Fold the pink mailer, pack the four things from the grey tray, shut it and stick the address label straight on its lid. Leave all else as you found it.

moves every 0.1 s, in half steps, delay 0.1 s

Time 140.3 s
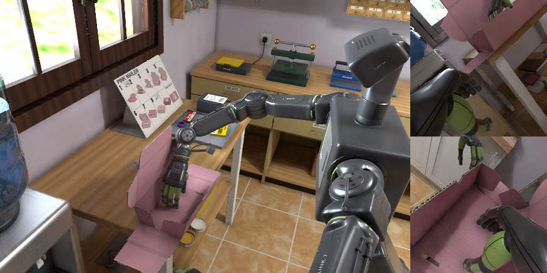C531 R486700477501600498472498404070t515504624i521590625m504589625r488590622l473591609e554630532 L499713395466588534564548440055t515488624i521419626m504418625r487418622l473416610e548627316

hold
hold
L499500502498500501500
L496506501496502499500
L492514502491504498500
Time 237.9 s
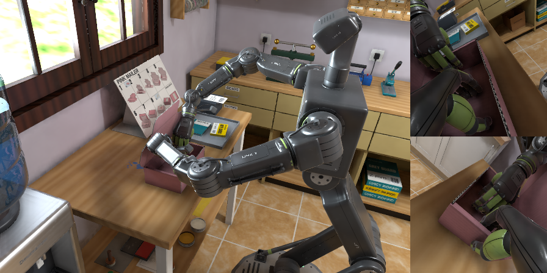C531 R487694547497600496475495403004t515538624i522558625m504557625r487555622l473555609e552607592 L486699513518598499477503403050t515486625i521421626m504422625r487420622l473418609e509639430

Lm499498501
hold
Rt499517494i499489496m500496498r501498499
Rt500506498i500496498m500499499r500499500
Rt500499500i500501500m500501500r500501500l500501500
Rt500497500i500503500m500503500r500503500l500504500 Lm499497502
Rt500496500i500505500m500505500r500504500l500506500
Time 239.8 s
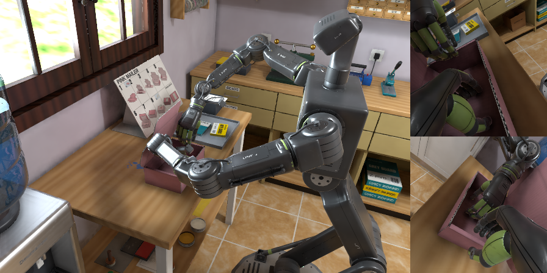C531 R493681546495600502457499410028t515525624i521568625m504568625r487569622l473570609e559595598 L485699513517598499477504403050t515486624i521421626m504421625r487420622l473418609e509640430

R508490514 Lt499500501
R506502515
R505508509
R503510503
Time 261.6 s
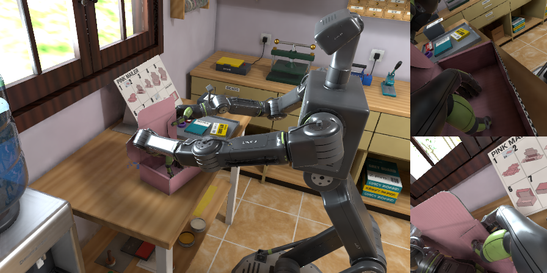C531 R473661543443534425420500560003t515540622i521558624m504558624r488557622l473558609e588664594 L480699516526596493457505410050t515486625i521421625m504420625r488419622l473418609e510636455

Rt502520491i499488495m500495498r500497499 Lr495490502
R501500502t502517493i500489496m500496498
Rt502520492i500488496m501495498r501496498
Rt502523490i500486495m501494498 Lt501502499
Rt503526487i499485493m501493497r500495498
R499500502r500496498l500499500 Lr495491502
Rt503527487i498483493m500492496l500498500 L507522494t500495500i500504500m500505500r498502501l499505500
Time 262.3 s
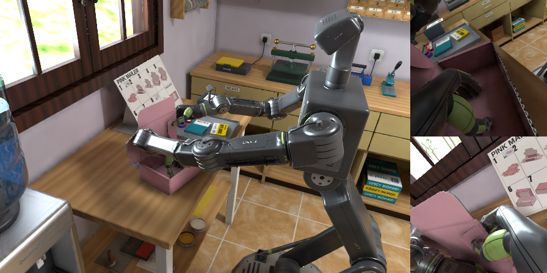C531 R473661544443534425420500560002t516540623i522557625m505557624r487557621l473557609e588664594 L480699516526596493457505410052t516487624i521421625m504420625r488419622l473418609e510636455

Rr501495498 L508514493r500504500
L507504496493500498500i500504500r500505500
L505494494498500501500i500501500m500501500
L504484493501498504500t500493500i500503500m500502500
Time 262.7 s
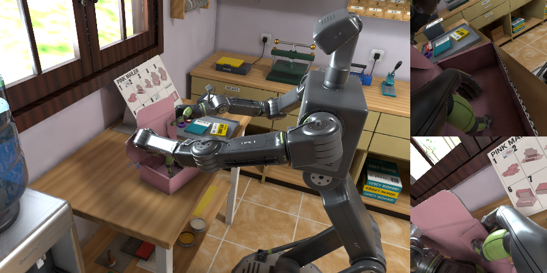C531 R472661544443534425420500560002t516540623i521557625m504557624r488556621l473556609e588664594 L481699516526596493457505410043t516482624i521425625m504425625r488422621l472422609e510636454

L508474485502494508500t500487498i500506499m500503499r500502500
L510464476503488512500t501484497i500508499m500505499
Rt502526487m500492496r500496499l501498499 L509454466506482513500t499505501i500498501m500499501
L503442460505476509500t499510502m500497501
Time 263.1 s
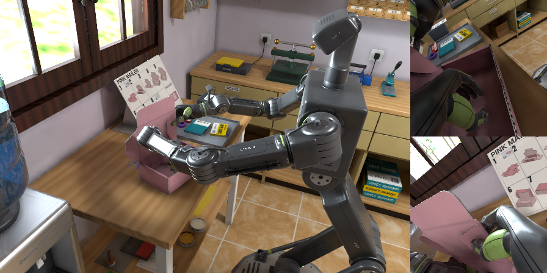C531 R473661544443534425420500560002t516540623i521557625m504557624r488556621l473556609e588664594 L481694513520598496462504407024t516469622i521432624m504429624r488425621l472423609e508636441

L494434458502470501500
L486436458503466495500
Rr501495498l501500500 L482446459502466493500
L478454461501468489500
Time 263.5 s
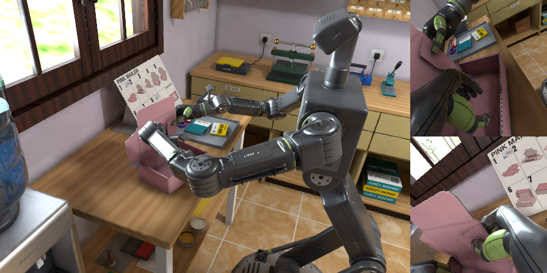C531 R473661544443534425420500560002t516540623i521557625m503557624r487556622l473556609e588664594 L479680504519598503484506401040t515480624i521426626m504425625r488425621l472423609e507631422

L476464459504470484500
L471474458507472481500
L469480457506474479500
L468482455506474479500
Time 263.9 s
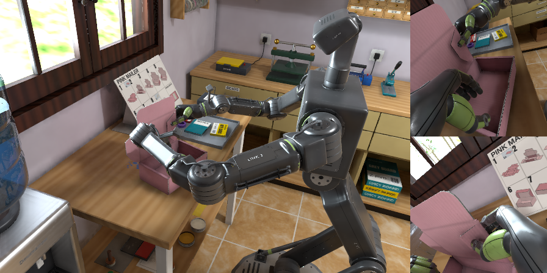C531 R473661544443534425420500560002t516540623i521557625m503557624r488556622l473556609e588664594 L474673496529595511507509401040t515480624i521426626m504425625r488425621l472423609e509628412

L466482456506474479500
L465486458506474479500
L463486459506472479500
Rt501526487m501491496l499499500 L465488460507472481500
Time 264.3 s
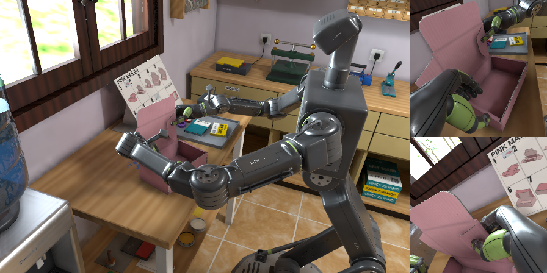C531 R473661544443534425420500560002t516540623i521557625m503557624r488556622l473556609e588664594 L466670487540589523529511405040t515480624i521426626m504425625r488425621l472423609e511628408

L468488463507474481500
L469488465506474479500
L471490471507474481500
L470490475510472483500
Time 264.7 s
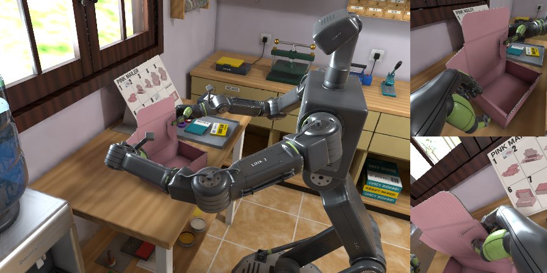C531 R473661544443534425420500560002t516540623i521557625m504557624r488556622l472556609e588664594 L459667480547581536549510413040t515480624i521426626m504425625r488425621l472423609e512629405

L469488478514472485500
Rt501526488l501498499 L467486480515474487500
L466488485515474487500
L462488490517472487500
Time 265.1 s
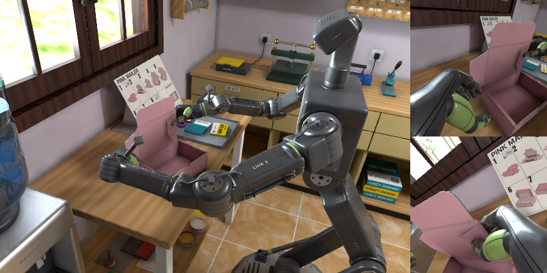C531 R473661544443534425420500560002t515540623i521557625m504557624r488556622l473555609e588664594 L452665476546571553566512426040t515480624i521426626m504425625r488425621l472423609e513630404

L459488495517472487500
Rt501527487l501500500 L458488500517474487500
L457490504517474487500
L459492508515472487500
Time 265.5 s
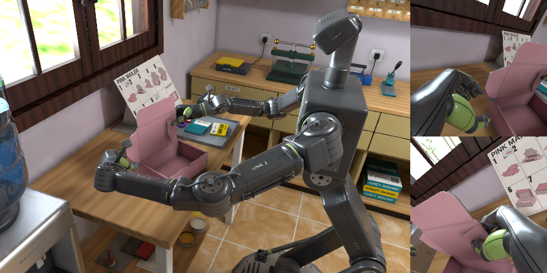C531 R473661544443534425420500560002t515540623i521557625m504556624r488556622l473556609e588664594 L442662476541558570581513443040t515480624i521426626m504425625r488425621l472423609e513632405

L458492512515472487500
L459494523516472489500
L455496540517470493500
Rl499500500 L452496556517470495500
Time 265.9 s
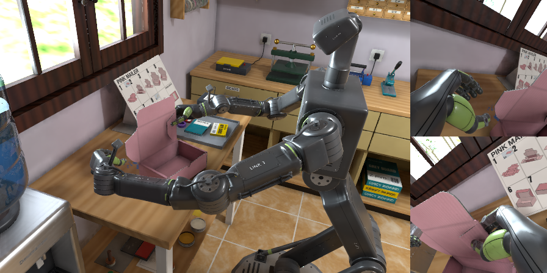C531 R473661544443534425420500560002t515540623i521557625m504556624r488556622l473556609e588664594 L432661480529546584592511462040t515480624i521426626m504425625r488425621l472423609e512634410

L452496564515470496500
L464496563513472496500
L489498549510478497500
L512498534506486500500
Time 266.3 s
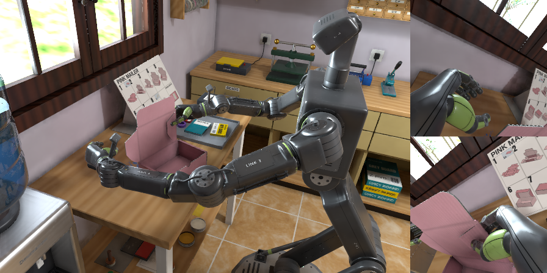C531 R473661544443534425420500560002t515540623i521557625m504556624r488556622l472556609e588664594 L422660493512535593598510483040t515480624i521426626m504425625r488425621l472423609e510637419

L517496524
L515498516
L509498510
L503498503
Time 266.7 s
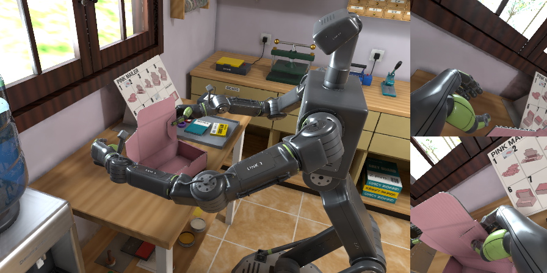C531 R473661544443534425420500560002t515540623i521557625m504557624r488556622l472556609e588664594 L424660498508534594599511488040t515480624i521426626m504425625r488425621l472423609e512640417

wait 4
L502496501
Rt501526487l501499500
hold
hold
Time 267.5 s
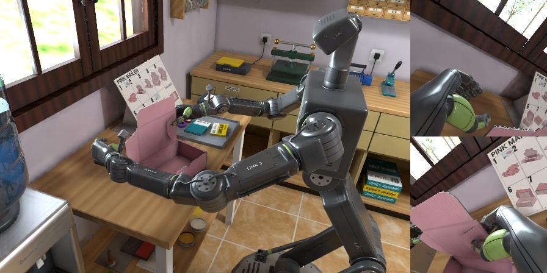C531 R473661544443534425420500560002t515540623i521557625m504556624r488556622l473556609e588664594 L424660499508534594599511488040t515480624i521426626m504425625r488425621l472423609e511640417

R501504498 L501500502500502500500
R503508497 L499502502500504500500
R503512497 L501500502500504500500
R501514498
L511498495
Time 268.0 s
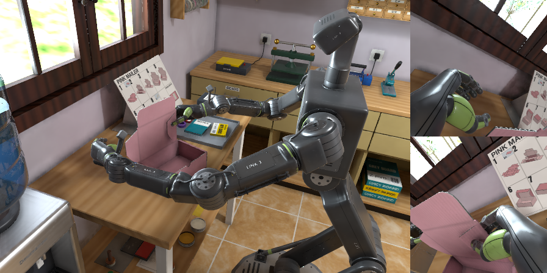C531 R473661544443534425420499560002t516540623i521557625m504557624r488556622l473556609e588664594 L424660499510534594598511485040t515480624i521426626m504425625r488425621l472423609e511640419

L521498488e507496467
R503512497501500496500 L525500486
Rt500526488m501491495l499499500 L528498488
L531500491e508492464
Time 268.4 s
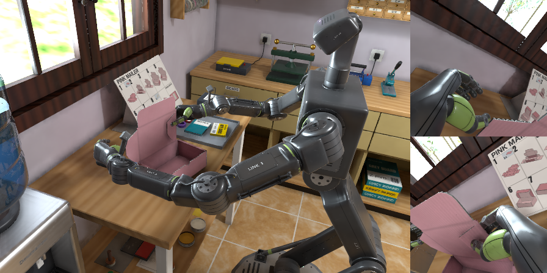C531 R473661544443534425420499560002t516540623i521557625m504557624r488556622l473556609e588664594 L427660497510534594598511485040t515480624i521426626m504425625r488425621l472423609e512639413

L532500495
L533496499e508488469
R501512498t501527487i499485494l500498499 L534496503t501503501
L533496507e506486477
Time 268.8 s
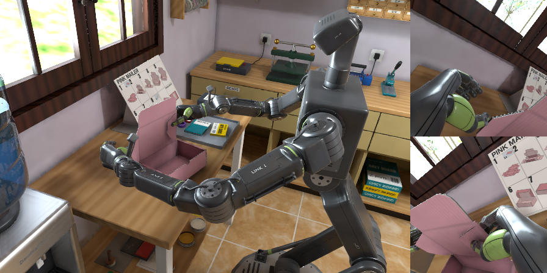C531 R473662544443534425420499560002t515539623i521556625m505556624r488556622l473556609e588664594 L433660495510534594598511485038t514478624i521426626m504425625r488425621l472423609e515637405

L532498511t502504501
L532498516499504498500t502503500
L528500517499508496500e497486497
L515498510t502502500
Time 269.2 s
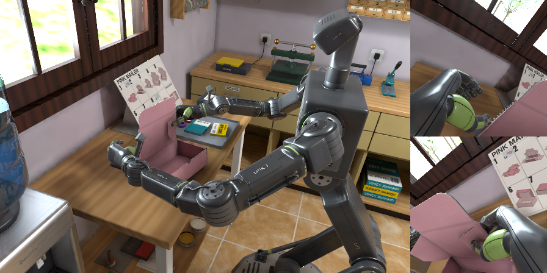C531 R473662544443534425420499560002t516539623i522556625m505556624r488557622l473557609e589664594 L440660497512534593598510484040t514481625i521426626m504425625r488425621l472423609e516635401

Lt502504500
L505498503
hold
hold
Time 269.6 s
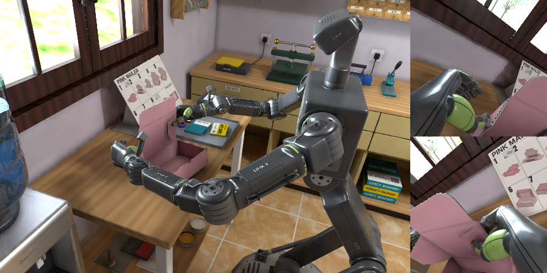C531 R473662544443534425420499560002t516539623i522556625m505556624r488557622l473557609e589664594 L441660498514534593598509482040t515480624i521426626m504425625r488425621l472423609e515633401

R501510498 L509496502500502500500
R501508498 L515496502500504500500t502504500
R501506498 L517494508499508498500
R502504499 L517496514499514496500e489484512
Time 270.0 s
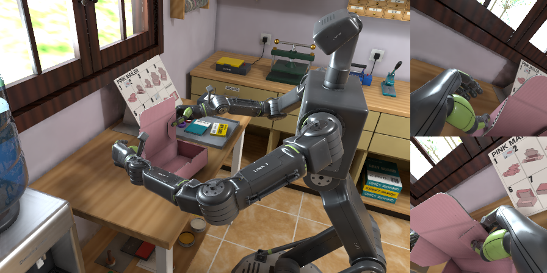C531 R473662544444534425420499560002t515539623i522556625m505556624r488557622l473557609e588664594 L443660497515534593598509480040t514481624i521426626m504425625r488425621l472423609e516633400

L515494523499516496500t503503501
L512494528499518496500t503503501e479480529
L511494530498518494500
L508492529498518494500
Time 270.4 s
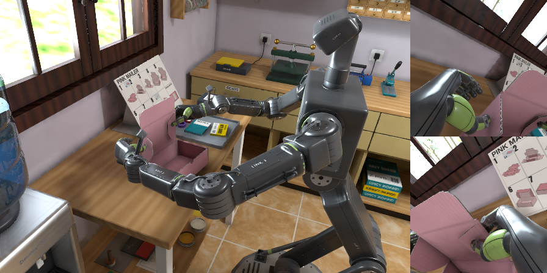C531 R473662544444534425420499560002t516539623i522556625m505556624r488557622l473557609e588664594 L446660501527535590595506469042t514482624i521426626m504425625r488425621l472423609e513630403

L508494529499518496500t503501501
L508494529499518496500t503500501
L506496519t503499500
R503504497499500498500
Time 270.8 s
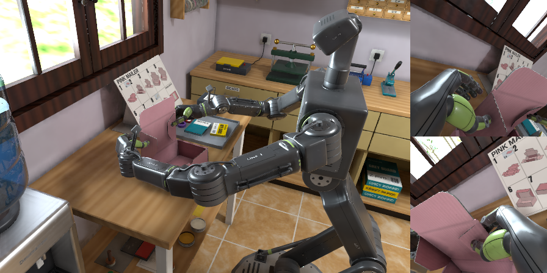C531 R473662544444534425420499560002t516539623i522556625m505556624r488557622l473557609e588664594 L448659506540534585590502457043t515483625i521426626m504425625r488425621l472423609e509628411

L502498501500500500500t502498500
Lt502498500
hold
Ri498485493l501497499 L503498503500500500500t500493500i500507500m500506500r500506500l500507500
